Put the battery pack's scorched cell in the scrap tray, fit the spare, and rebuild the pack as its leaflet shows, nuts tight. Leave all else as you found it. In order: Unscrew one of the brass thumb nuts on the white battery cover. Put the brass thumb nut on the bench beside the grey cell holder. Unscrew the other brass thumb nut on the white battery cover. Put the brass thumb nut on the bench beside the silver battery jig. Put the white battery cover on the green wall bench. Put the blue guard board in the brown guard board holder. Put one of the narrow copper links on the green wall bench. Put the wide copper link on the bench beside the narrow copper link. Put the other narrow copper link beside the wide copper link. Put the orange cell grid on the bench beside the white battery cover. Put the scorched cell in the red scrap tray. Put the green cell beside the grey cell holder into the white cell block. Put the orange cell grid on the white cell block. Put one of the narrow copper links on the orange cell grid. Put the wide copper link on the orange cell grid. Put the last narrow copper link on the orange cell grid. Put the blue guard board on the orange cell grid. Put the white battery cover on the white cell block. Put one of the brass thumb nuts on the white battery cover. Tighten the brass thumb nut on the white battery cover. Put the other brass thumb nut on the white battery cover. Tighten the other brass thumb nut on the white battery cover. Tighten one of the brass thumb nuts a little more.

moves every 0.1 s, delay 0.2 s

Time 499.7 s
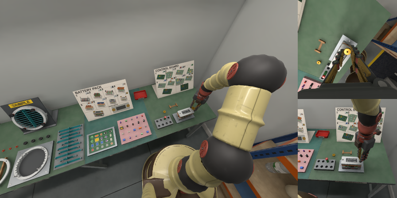C556 R598698367500600501579501438023e573549304

R494501523500515500500
R493501525500517500500
R493504523501517500500
R493509522501516500500
R494518519501514500500
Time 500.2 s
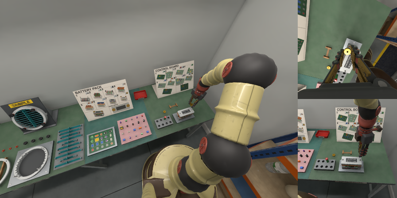C556 R595698377500600500562500421023e572553311

R494527517501513500500
R495533513501511500500
R496535509501508500500
R497531505501505500500
R498527501501503500500
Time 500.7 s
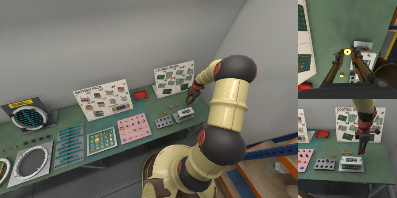C556 R592711386500600500542500409023e573563322

R499521500
R499519498
R499513500
R499509499
R499505499
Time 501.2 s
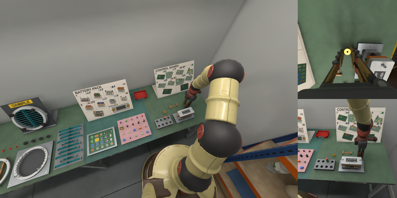C556 R592724387500600501539501408023e575571328

R500503499
R500501499
R500500500
hold
R499499499
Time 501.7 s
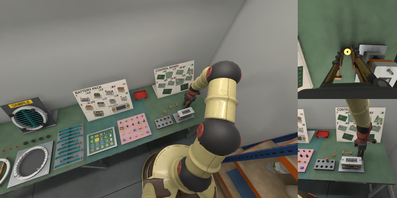C556 R592727387500600501539501408023e575573329

hold
hold
hold
R499498499500500500515
hold
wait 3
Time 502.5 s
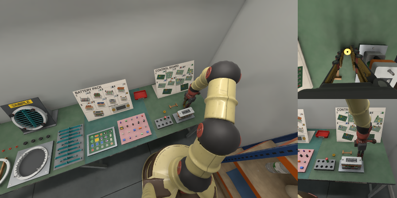C556 R592728387500600501539501408023e575573329

hold
hold
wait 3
R500488499
R500477499
R499468498500501500500
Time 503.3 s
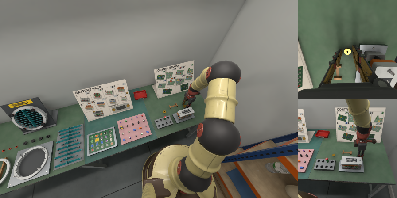C556 R592727387500600501539501408038e575572329

R498468496500501500540
R496466493499502500540
R495464490499504500540
R494463485500505500540
R493465478500504500540
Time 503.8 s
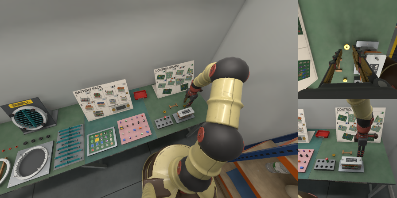C556 R591712386500600501537501407038e572561320

R492472468500503500540
R490480461499502500500
R489488457
R490492459
R493496469
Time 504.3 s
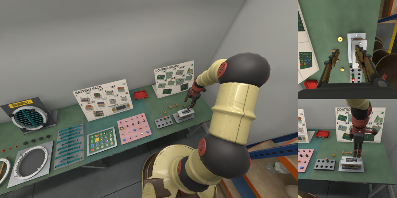C556 R587699372501600502531501405067e568549305

R496497483
R498498494
R499499498
hold
hold
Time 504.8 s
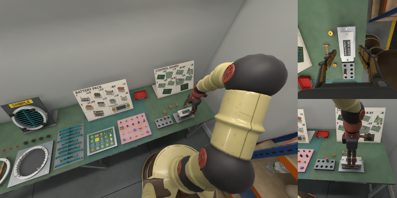C556 R585697362500600501531501405080e566546300

hold
R500505498500500500492
R500513499
R499518500
R499516501
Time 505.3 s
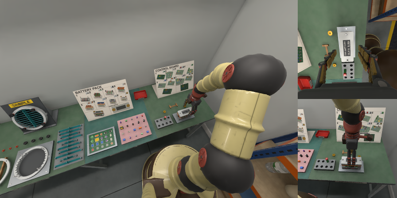C556 R585700361500600500531500405080e567547302

R499514500
R500512499
R500508499
R500504499
hold
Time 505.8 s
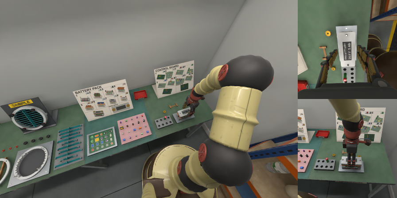C556 R584708361500600500531500405072e568551306

R499499499
R499499499
hold
hold
R500498499500500500476
hold
